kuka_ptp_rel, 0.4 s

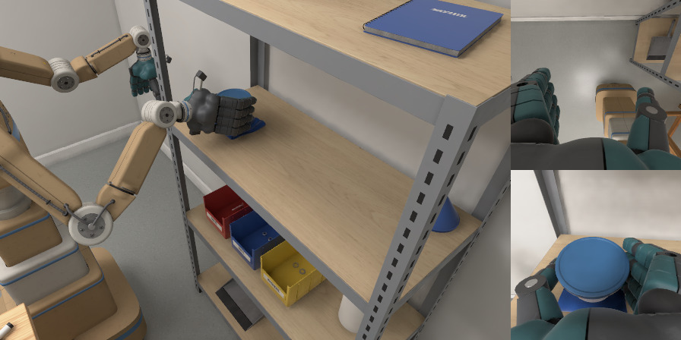R joints 19 36 114 -158 56 -72, 691 -333 1105, 95 7 -29, 7 -100 1, 105, tips 0 -71 181, 43 60 183, 14 60 183, -14 59 183, -43 59 183. L joints 51 14 62 16 -110 98, 652 242 895, 0 0 -100, 0 -100 0, 156, tips 0 97 180, 43 -93 183, 14 -93 183, -14 -93 183, -43 -93 183. Torso joints 531. Camera 112 -1184 1718, 47 60 -65, 79 -61 0

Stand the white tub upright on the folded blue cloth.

R: PTP_REL {A1 0.17, A2 0.11, A3 -0.51, A4 0.21, A5 -0.32, A6 -0.16}
R: GRIP(89.5)
L: PTP_REL {A1 0.03, A2 -0.03, A3 -0.05, A4 -0.02, A5 0.02, A6 0.00}
